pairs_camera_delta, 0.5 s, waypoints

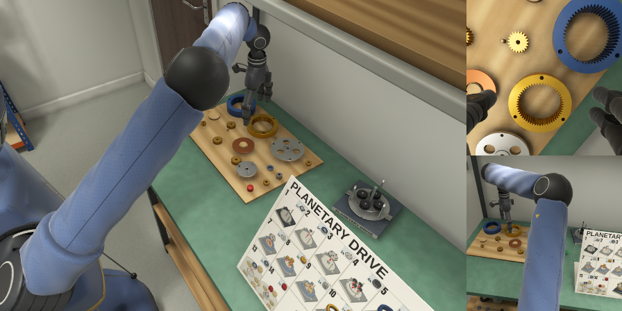R 79 -169 1232, 2 70 71, 46 -64 62, 124, tips 0 -74 177, 15 72 178, -15 72 178. Base. Camera 844, -2 -71 -71

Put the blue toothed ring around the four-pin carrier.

position x=-52 y=-62 z=+76 rotation rx=-0.4 ry=-5.1 rz=-5.1 grip=+1 thumb thumb_x=+0 thumb_y=+0 thumb_z=+0 index index_x=+0 index_y=+0 index_z=+0 middle middle_x=+0 middle_y=+0 middle_z=+0 | base forward=+0 left=+0 turn_left=+0.0
